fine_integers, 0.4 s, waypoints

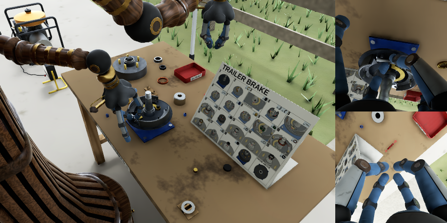R 777 -107 303, 0 0 -100, 100 -8 0, 21, tips 0 -20 179, 21 0 179, 0 20 178, -20 0 179. L 359 -93 93, 28 -11 -95, -73 61 -29, 9, tips 0 8 179, 116 0 176, 0 -20 180, -143 0 160. Base. Camera 22 -794 797, 45 60 -66, 81 -59 0
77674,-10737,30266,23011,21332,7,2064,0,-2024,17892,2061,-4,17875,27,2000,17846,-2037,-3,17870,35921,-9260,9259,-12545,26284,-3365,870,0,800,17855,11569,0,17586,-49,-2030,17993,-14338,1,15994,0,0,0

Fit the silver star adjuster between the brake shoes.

77678,-10723,30262,23013,21333,6,2083,0,-2038,17901,2077,-12,17877,34,1954,17798,-2064,8,17925,35979,-9259,9265,-12543,26273,-3368,2369,0,1707,17825,11585,0,17560,-49,-2630,17993,-14438,2,15894,1,-6,-4
